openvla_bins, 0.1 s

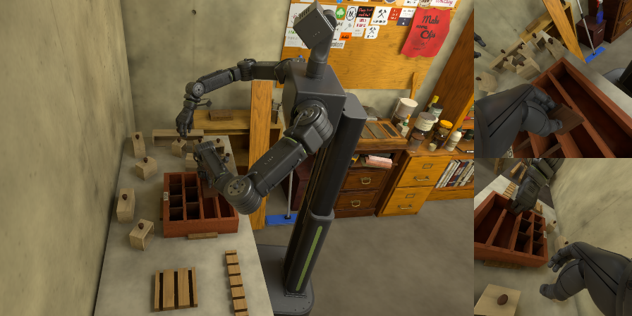R -231 -114 1488, -9 79 61, -38 54 -75, 30, tips 13 18 105, 20 61 105, 5 61 105, -8 34 55, -18 33 50. L -113 109 1346, 6 94 33, 19 31 -93, 4, tips 11 -30 105, 21 -45 105, 5 -47 106, -8 -36 47, -19 -35 43. Base. Camera 1068, 9 -79 -61

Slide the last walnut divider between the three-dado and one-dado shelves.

128 128 128 128 128 128 96 128 128 128 128 128 128 128 128 128 128 128 128 128 128 128 126 125 133 127 128 127 0 128 128 128 128 128 128 128 128 128 128 128 128 128 128 128 128 128 128
